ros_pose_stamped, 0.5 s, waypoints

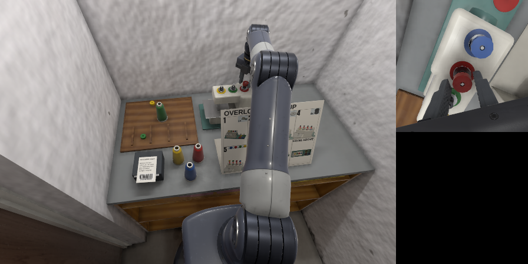R 694 -165 222, 0 0 -100, -74 -67 0, 37. Base. Head -7 54. Camera 15 144 818, 58 -7 -81, -13 -99 0
pose: {position: {x: 0.6945, y: -0.1650, z: 0.2223}, orientation: {x: -0.913, y: 0.407, z: -0.001, w: 0.002}}
gripper: {position: 0.0369}
base: {forward: 0.0000, left: 0.0000, turn_left: 0.000}
head: {pan: -0.127, tilt: 0.942}

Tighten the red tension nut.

pose: {position: {x: 0.6943, y: -0.1649, z: 0.2218}, orientation: {x: -0.830, y: 0.558, z: 0.001, w: 0.000}}
gripper: {position: 0.0139}
head: {pan: -0.126, tilt: 0.941}
